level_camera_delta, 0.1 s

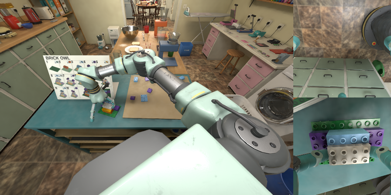R -268 523 356, 3 100 -2, 64 -3 -77, 111, tips 0 -30 145, 41 31 147, -95 55 129. L -538 339 -20, 0 100 0, 85 0 53, 142, tips 0 82 147, 71 -41 147, -71 -41 147. Base. Head -32 50. Camera 1434, 0 77 64, 100 0 0

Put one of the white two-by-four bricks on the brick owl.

R500503500500500500485t500512495i486484498m500500500 L500500500 B500500500 E500500
